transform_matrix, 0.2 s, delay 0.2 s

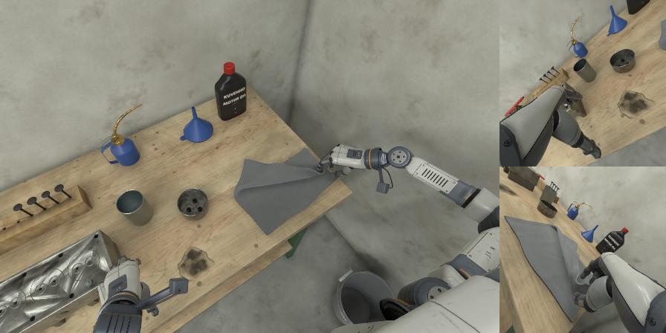R 442 -348 53, 28 18 -94, 78 53 33, 18, tips 15 24 124, 15 70 125, 7 44 72, -10 40 66, -22 40 59. L 409 260 151, 0 0 -100, -100 0 0, 96, tips 15 12 123, 21 -106 124, 4 -106 125, -13 -107 122, -28 -104 102. Camera 202 118 790, 45 -30 -84, -55 -83 0
right matrix: -0.562 0.779 0.279 0.442 0.827 0.531 0.185 -0.348 -0.004 0.334 -0.942 0.053; gripper: 0.018; thumb: 0.015 0.024 0.124; index: 0.015 0.070 0.125; middle: 0.007 0.044 0.072; ring: -0.010 0.040 0.066; little: -0.022 0.040 0.059
left matrix: 0.000 -1.000 0.000 0.409 -1.000 0.000 0.000 0.260 0.000 0.000 -1.000 0.151; gripper: 0.096; thumb: 0.015 0.012 0.123; index: 0.021 -0.106 0.124; middle: 0.004 -0.106 0.125; ring: -0.013 -0.107 0.122; little: -0.028 -0.104 0.102

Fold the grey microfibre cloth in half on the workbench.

right matrix: -0.423 0.887 0.185 0.487 0.906 0.410 0.104 -0.295 0.017 0.212 -0.977 0.069; gripper: 0.021; thumb: 0.016 0.021 0.124; index: 0.015 0.073 0.125; middle: 0.006 0.044 0.074; ring: -0.010 0.040 0.065; little: -0.021 0.039 0.060
